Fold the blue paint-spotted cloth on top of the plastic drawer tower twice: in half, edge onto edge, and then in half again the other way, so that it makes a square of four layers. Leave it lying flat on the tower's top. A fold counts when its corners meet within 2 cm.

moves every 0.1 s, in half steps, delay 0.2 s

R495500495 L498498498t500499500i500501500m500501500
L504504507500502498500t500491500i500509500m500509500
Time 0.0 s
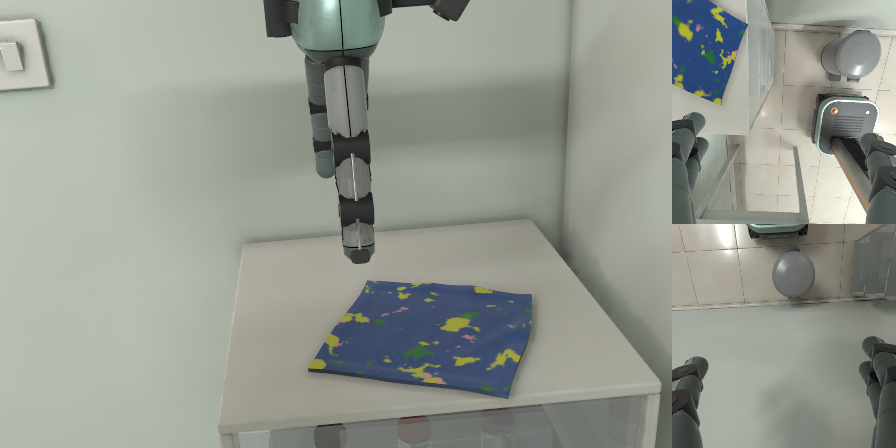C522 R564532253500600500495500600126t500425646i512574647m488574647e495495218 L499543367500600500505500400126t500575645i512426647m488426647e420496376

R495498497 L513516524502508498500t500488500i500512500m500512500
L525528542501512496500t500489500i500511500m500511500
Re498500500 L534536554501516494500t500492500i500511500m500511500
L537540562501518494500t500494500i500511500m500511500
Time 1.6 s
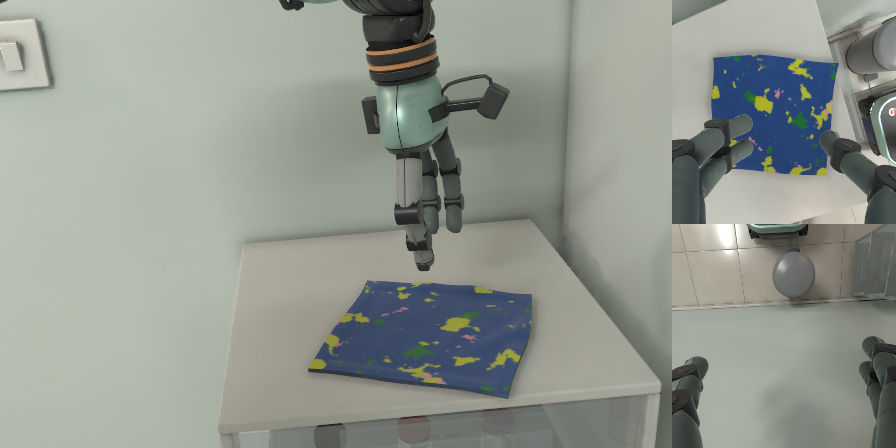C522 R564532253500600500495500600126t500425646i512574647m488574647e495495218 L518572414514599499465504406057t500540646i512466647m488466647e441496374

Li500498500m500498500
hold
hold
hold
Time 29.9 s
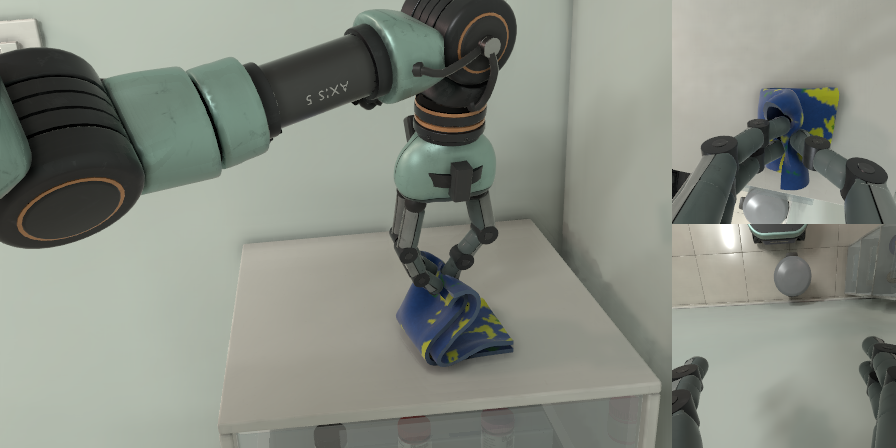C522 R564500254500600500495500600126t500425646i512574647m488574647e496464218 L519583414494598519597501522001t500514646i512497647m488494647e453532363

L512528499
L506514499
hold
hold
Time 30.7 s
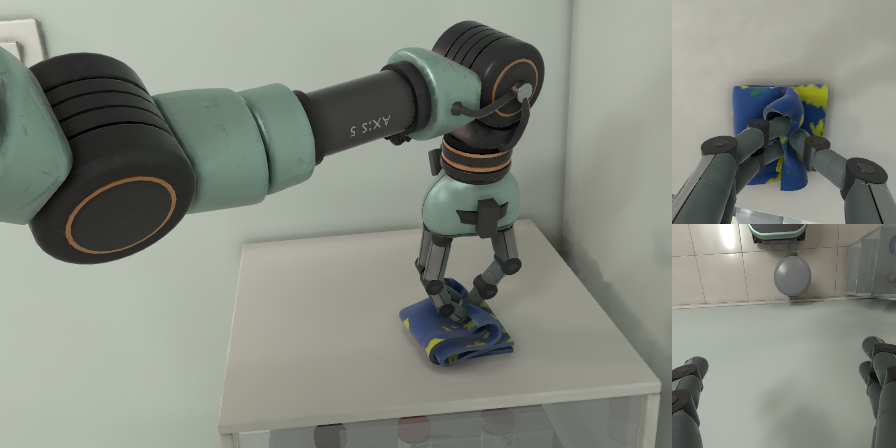C522 R564500254500600500495500600126t500425646i512574647m488574647e496464218 L524591415495598520597501522001t500514646i512497647m488494647e461533359

Lt500506500i500485500m500488500
Lt500507500i500488500m500489500
Lt500504500m500495500
L498496498500502500500t500501500
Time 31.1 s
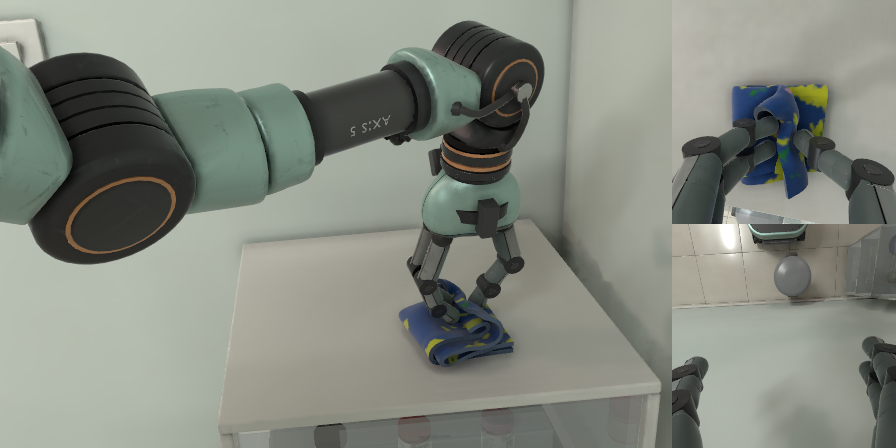C522 R564500254500600500495500600126t500425646i512574647m488574647e496464218 L524591415495598520597501522016t500518646i512485646m488484647e461533359

hold
L502492498500500498500
L510486500501500494500
L517474503502500491500
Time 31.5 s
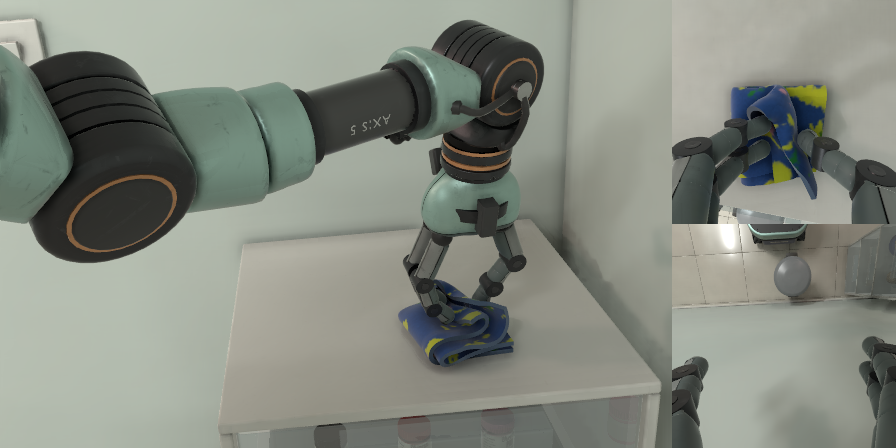C522 R564500254500600500495500600126t500425646i512574647m488574647e496464218 L524591415495598520598501522022t500520646i512481646m488481647e461532359

L517462503502500491500
L510448500503500493500t500508500i500492500m500492500
L502436498501500496500t500509500i500491500m500491500
L495430495
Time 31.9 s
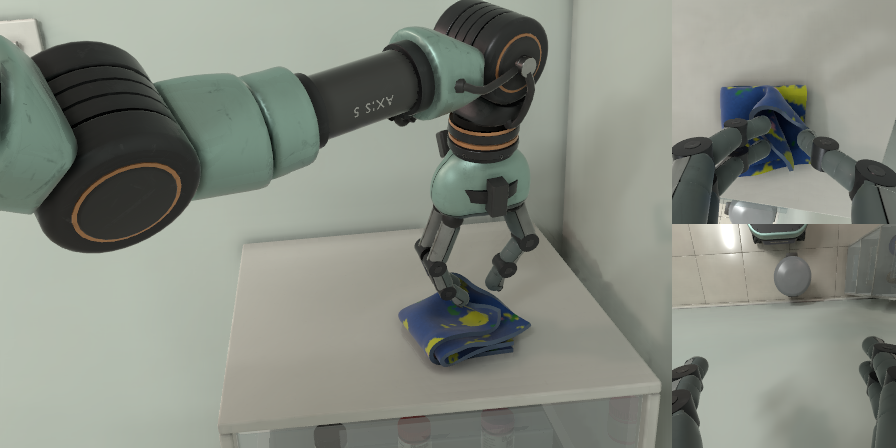C522 R564500254500600500495500600126t500425646i512574647m488574647e496464218 L528585416500598521598495522023t500520646i512481646m488481647e461531359

L491428496
L493442497
L495468497
hold
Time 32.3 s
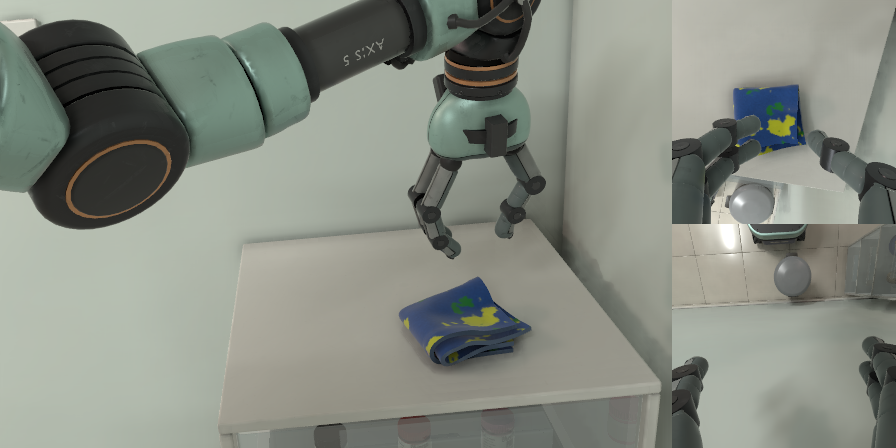C522 R564500254500600500495500600126t500425646i512574647m488574647e496464218 L528571416501598522597494522039t500529646i512472646m488472647e460528362

hold
hold
hold
L494512499498506502500t500497500i500503500m500503500
L490528500497516507500t500496499i500502499m500503499
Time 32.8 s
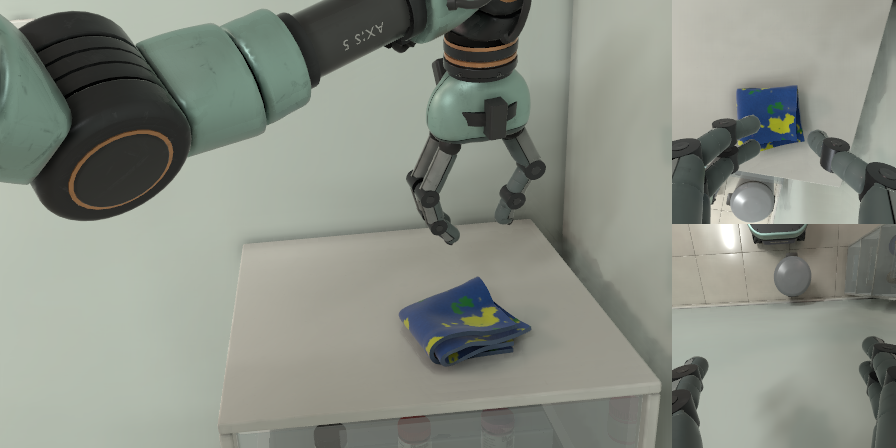C522 R564500254500600500495500600126t500425646i512574647m488574647e496464218 L528569416501598521597494522040t500529646i512472646m488472647e460527363

L488542501498522509500t500498500i500503500m500502500
L488548502496526511500t500497500m500502500
L486552501496524511500t500500501m500501500
L490550500498522509500
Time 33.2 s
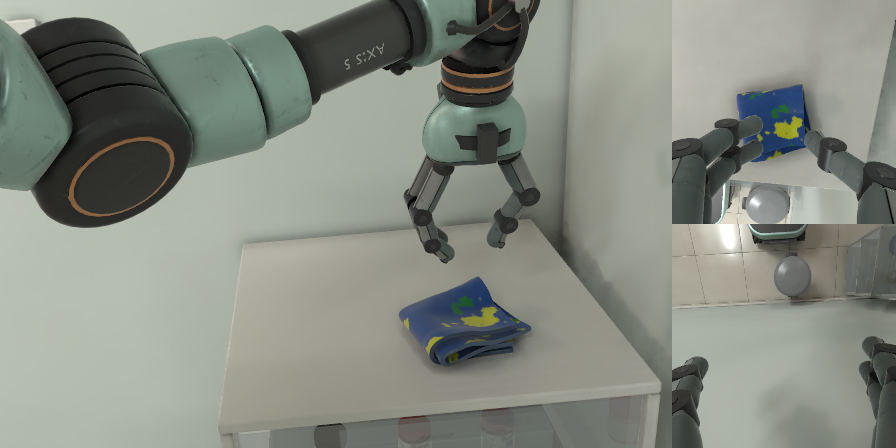C522 R564500254500600500495500600126t500425646i512574647m488574647e496464218 L526576416499598519600499510035t500526645i512474646m488474646e460528362

L492544500499514506500t500501500
L494538499501508504500
L495532497
L495526497
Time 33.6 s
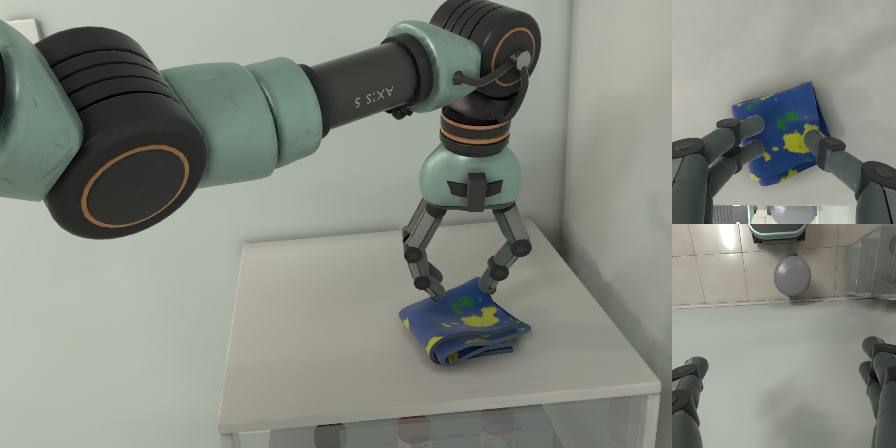C522 R564500254500600500495500600126t500425646i512574647m488574647e496464218 L525587417495598518600506497034t500526646i512475646m488475646e463529360

L497514496
hold
L497496496
hold
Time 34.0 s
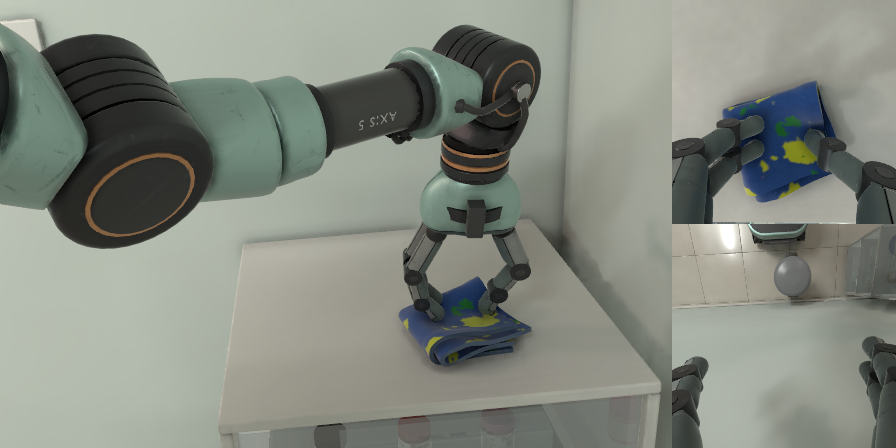C522 R564500254500600500495500600126t500425646i512574647m488574647e496464218 L525592417495598518600506496034t500526646i512475646m488475646e464530358

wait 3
L497498496
L497500496
L497500496
L489500494
L474500491
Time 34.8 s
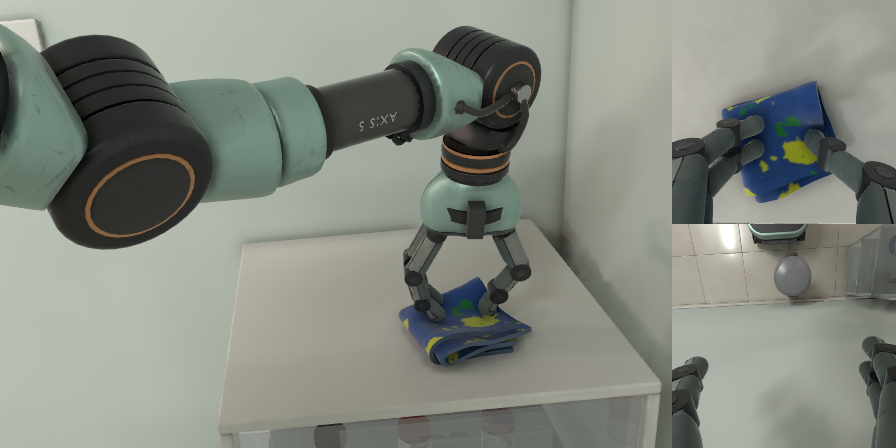C522 R564500254500600500495500600126t500425646i512574647m488574647e496464218 L525593417495598518600506496034t500526646i512475646m488475646e464530358

L463500489
L461500490498500498500
L461502488
L461502490
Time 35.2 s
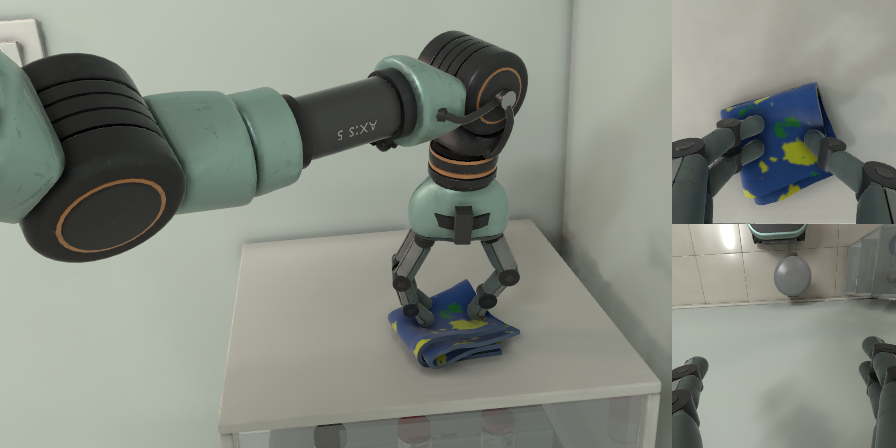C522 R564500254500600500495500600126t500425646i512574647m488574647e496464218 L521593416495598519600506496034t500526646i512475646m488475646e457533360

L461500490m500499501
L463500487
L469500490
hold
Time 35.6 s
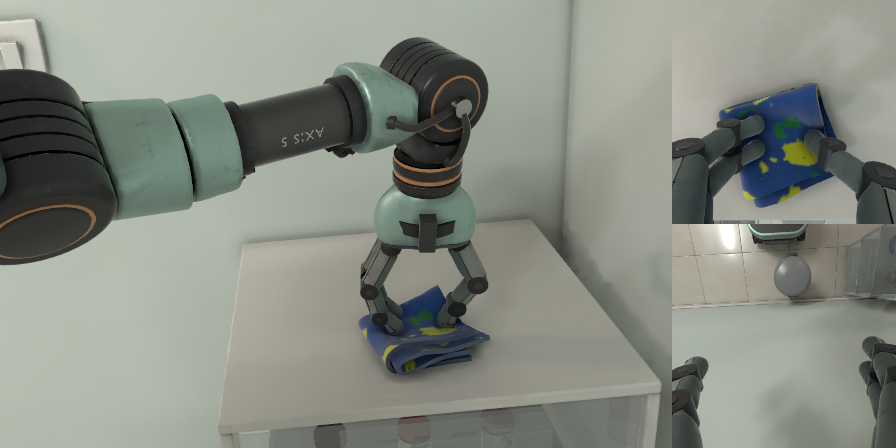C522 R564500253500600500495500600126t500425646i512574647m488574647e496464218 L513594414495598518600506496033t500526646i512475646m488476646e446535364

L493498497
Lm500498500
hold
hold
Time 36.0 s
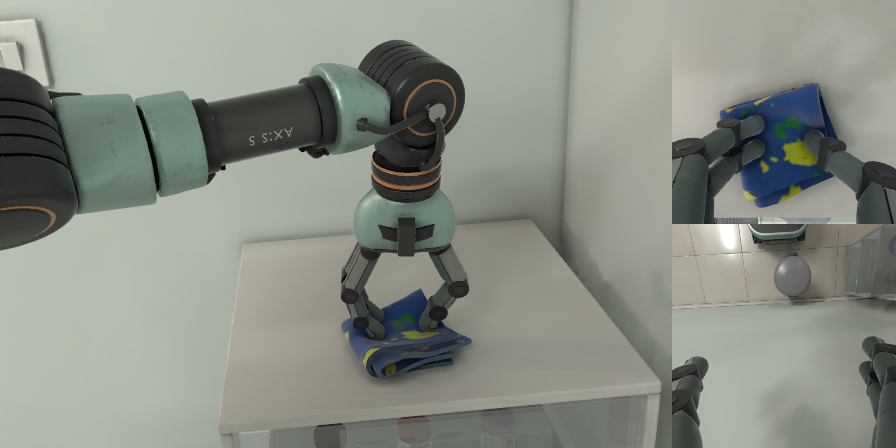C522 R564500253500600500495500600126t500425646i512574647m488574647e496464218 L509594413495598517600505496033t500526646i512475646m488476647e441534366

L498486498
L498476498t500501500
L502462498500498500500
L506456499500494500500m500500501
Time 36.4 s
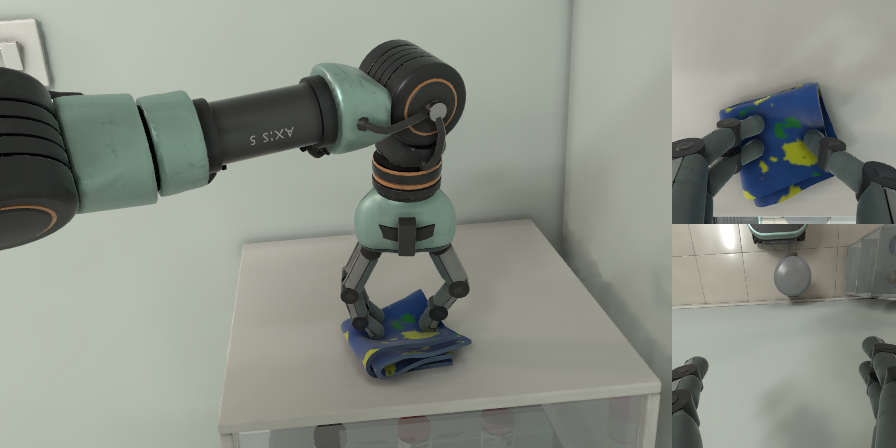C522 R564500254500600500495500600126t500425646i512574647m488574647e496464218 L509593413495598517600506496034t500526645i512475646m488475646e441534367

L519456504500486500500m500501500
L530464508500480502500
L540472506500476502500t500499500
L538478504502476502500
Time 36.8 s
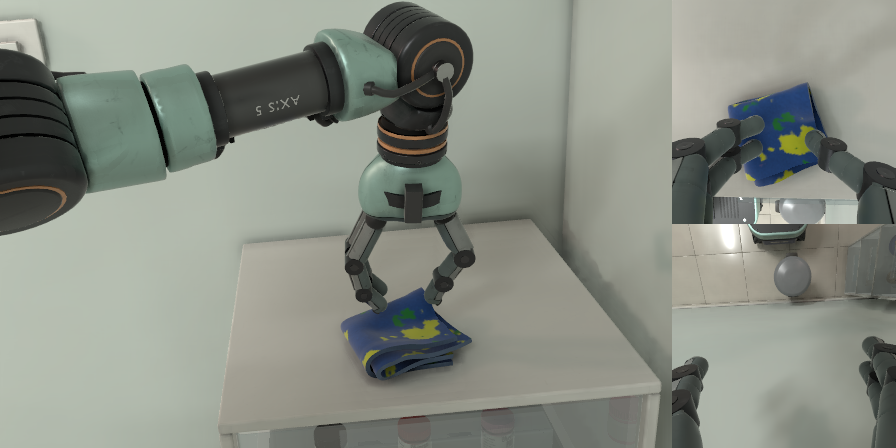C522 R564500254500600500495500600126t500425646i512574647m488574647e496464218 L511586414494598517600506501035t500527646i512475646m488474647e444532367

L523486501502484500500
hold
hold
hold
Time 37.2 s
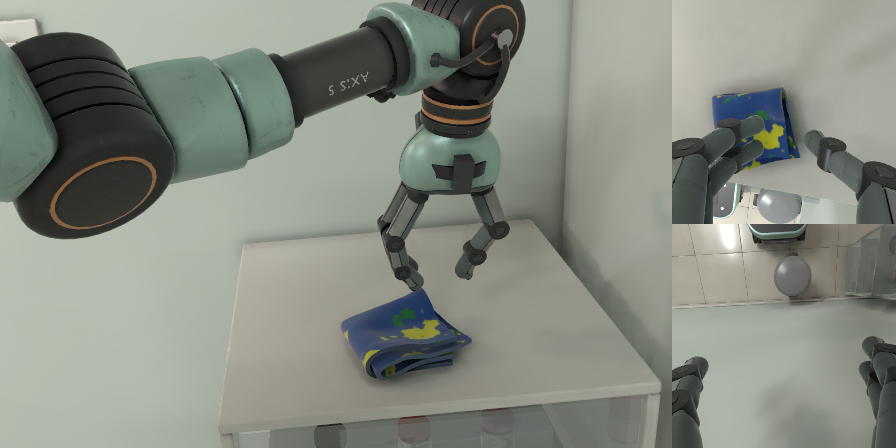C522 R564500253500600500495500600126t500425646i512574647m488574647e496464218 L519581415491598516598507516034t500526645i512475646m488475647e457530362

L495516495500496500500
L496536493500490500500
L496544493
L497542496502496500500
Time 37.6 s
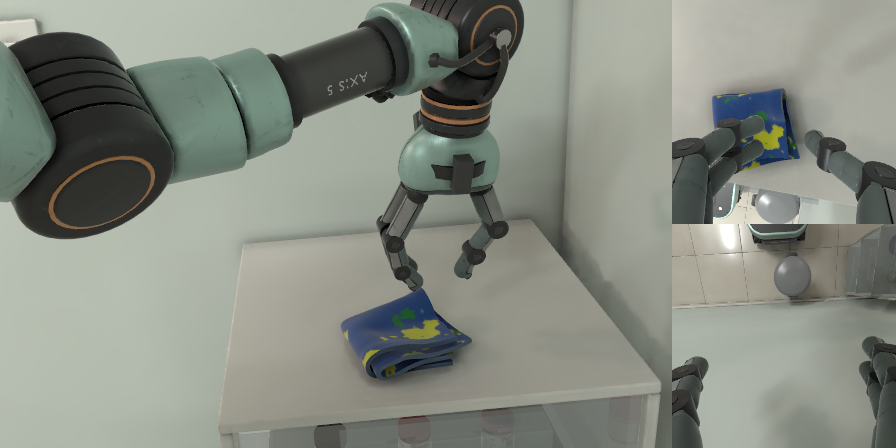C522 R564500254500600500495500600126t500425646i512574647m488574647e496464218 L519583415491598516598506517034t500526645i512475646m488475647e457530362

L497538496
L497530496
L495516497
L497504496
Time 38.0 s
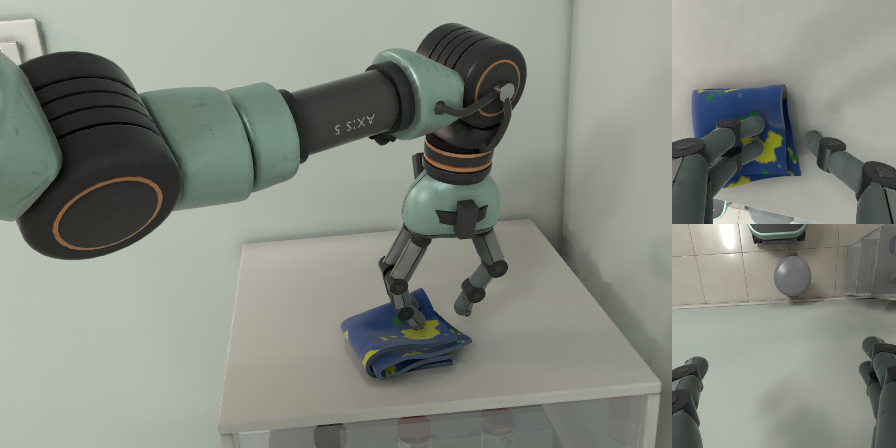C522 R564500254500600500495500600126t500425646i512574647m488574647e496464218 L519593415490598516597506521033t500526645i512475646m488475647e458533360

hold
Li500499500
Lt500496500i500503500m500504500
Lt500495500i500504500
Lt500495500i500504500m500504500
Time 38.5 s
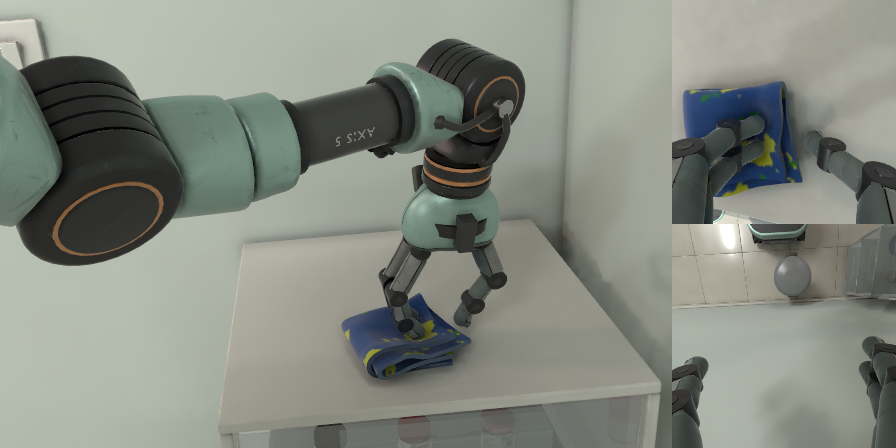C522 R564500253500600500495500600126t500425646i512574647m488574647e496464218 L519595415490598516597506521033t500526645i512476646m488475646e459533359

Lt500495500i500504500m500504500
Lt500495500i500504500m500504500
Lt500495500i500504500m500504500
Lt500495500i500504500m500504500
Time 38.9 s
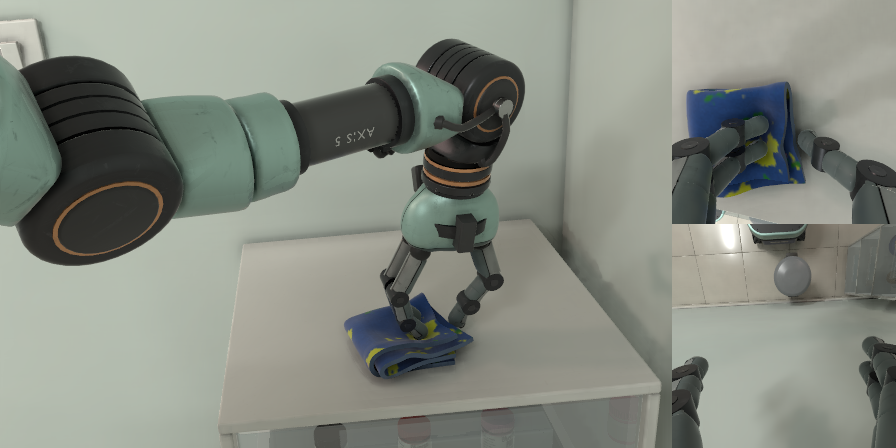C522 R564500253500600500495500600126t500425646i512574647m488574647e496464218 L518595415490598516597506521024t500520645i512479646m488479646e459533359

Lt500495500i500504500m500504500
Lt500495500i500504500m500504500
Lt500495500i500505500m500504500
Lt500495500i500505500m500504500
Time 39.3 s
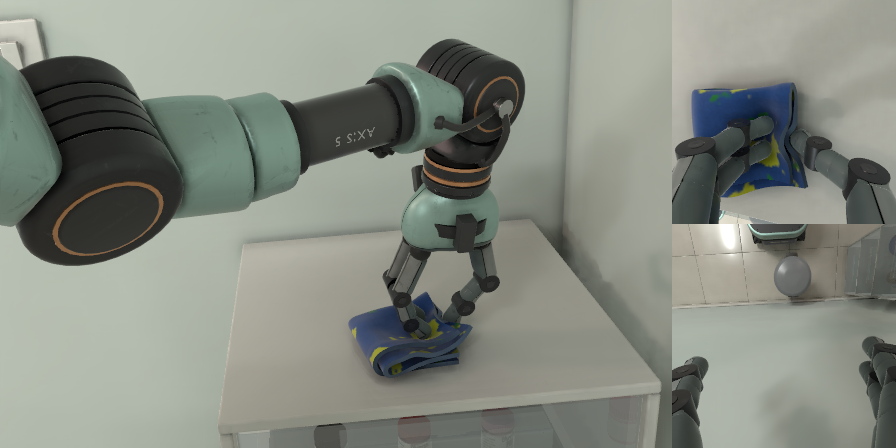C522 R564500253500600500495500600126t500425646i512574647m488574647e496464218 L518595415490598516597506521013t500514645i512484646m488483646e459533359

Lt500495500i500505500m500504500
Lt500494500i500505500m500505500
Lt500494500i500506500
Lt500493499i500506499m500506500
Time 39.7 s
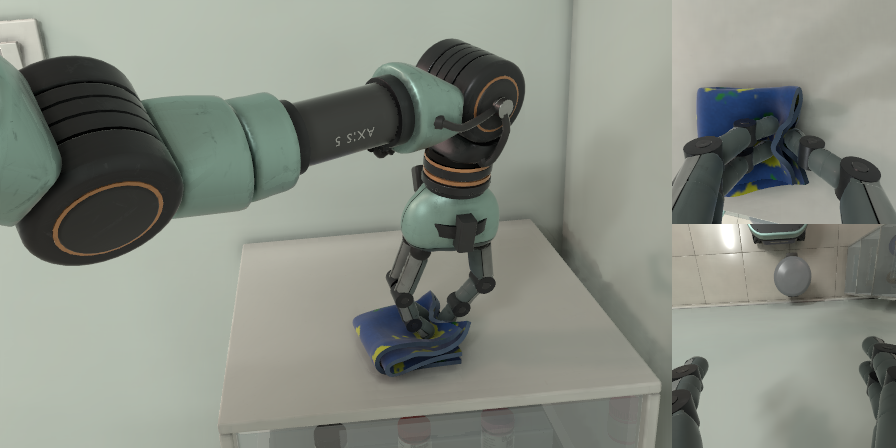C522 R564500253500600500495500600126t500425646i512574647m488574647e496464218 L518595415490598516597506521005t500509646i512488647m488485647e459533359

Lt500498499i500508499m500502500
Lt500495498i500504499m500503499
Lt500491496i500507497m500506498
Lt500489495i500507496m500507497
hold
Lm500506498
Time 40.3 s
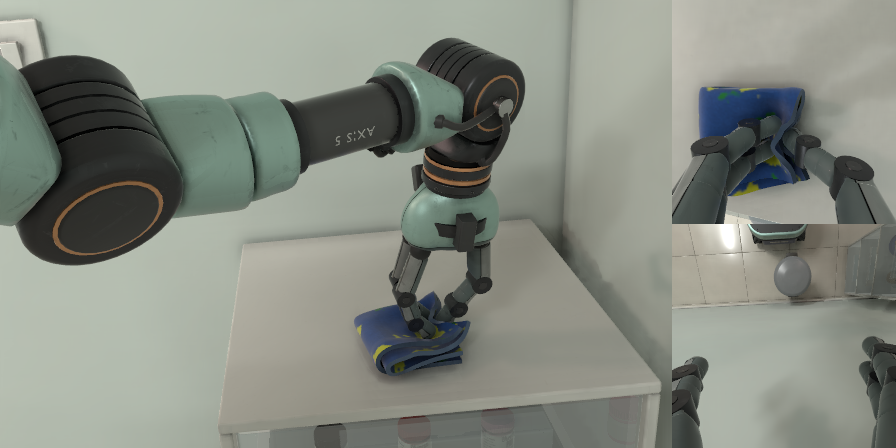C522 R564500253500600500495500600126t500425646i512574647m488574647e496464218 L518595415490598516597506521001t500507647i512490648m488487647e459533359

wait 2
L495492497
L493484495
L486476493
L481474490
L477482486
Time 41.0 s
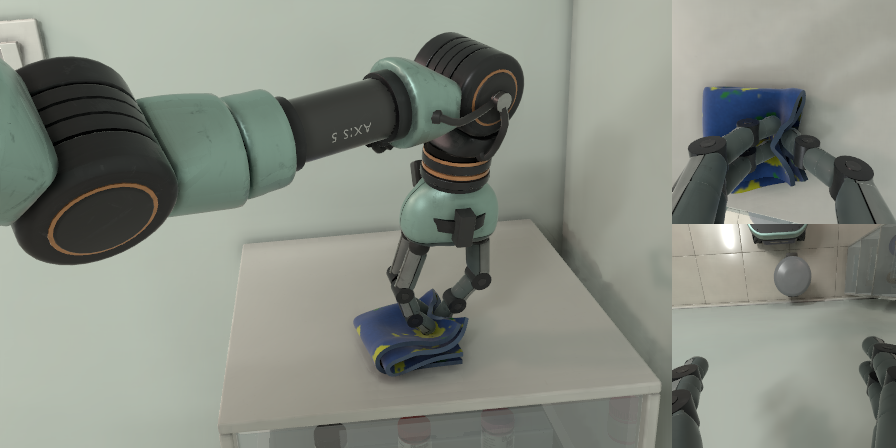C522 R564500254500600500495500600126t500425646i512574647m488574647e496464218 L518593414490598516597506521001t500506647i512489647m488487647e458533360

L476496483
L485510487
L498516492
L502512498
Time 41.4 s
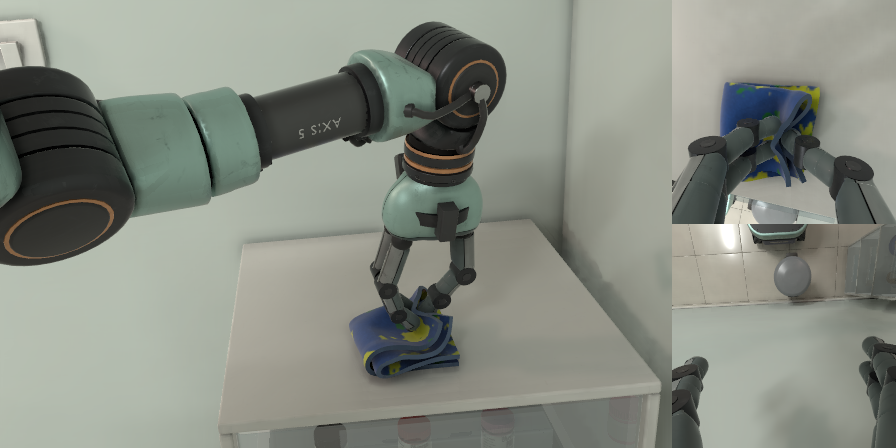C522 R564500254500600500495500600126t500425646i512574647m488574647e496464218 L514591412490598516598506521001t500506646i512489647m488487647e450535363

hold
L497498496
hold
hold
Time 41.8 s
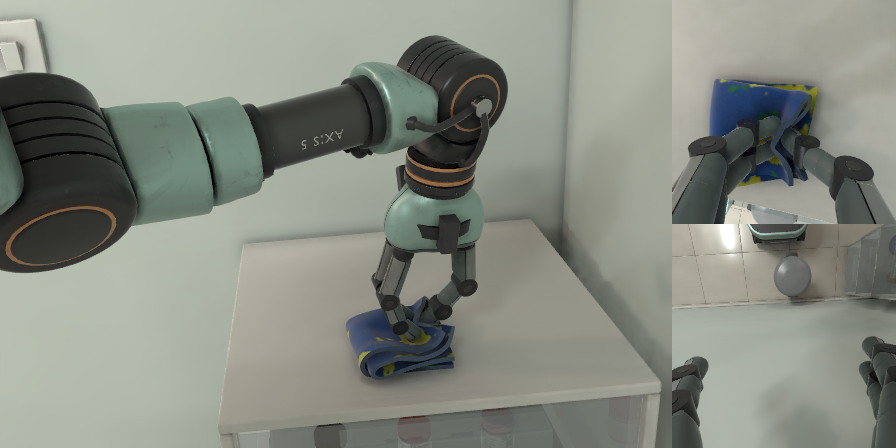C522 R564500253500600500495500600126t500425646i512574647m488574647e496464218 L515593412490598516597506521001t500506646i512490647m488487647e451535362

Lt500496498i500504499m500503499
L498498498t500506499i500497499m500497499
Lt500513499i500492499m500494500
Lt500513499i500491499m500493500
